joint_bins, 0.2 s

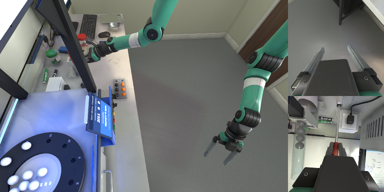R joints 81 6 61 80 -21 90, 157 -650 208, 48 -77 -42, 85 53 0, 17. L joints 0 -6 78 0 -43 0, 330 200 108, 48 0 -88, 0 -100 0, 80. Torso joints 457. Base. Camera 566 -114 760, -53 -15 -83, -37 93 7

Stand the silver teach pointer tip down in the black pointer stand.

128 137 101 177 128 76 0 128 128 128 128 128 128 255 128 128 128 128
